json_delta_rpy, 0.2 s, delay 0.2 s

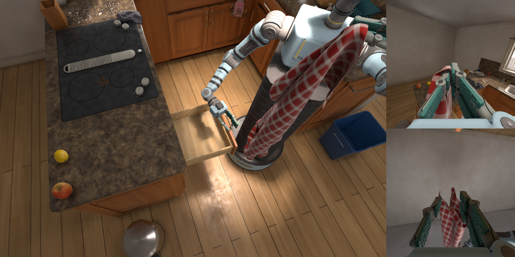R 390 -206 989, 53 85 0, -85 53 -1, 40. L 457 -32 1680, 15 -99 0, -98 -14 14, 2. Camera 923 -159 1970, -39 -20 -90, -45 89 0

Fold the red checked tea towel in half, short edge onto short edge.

{"left": {"grip": 0.00}}
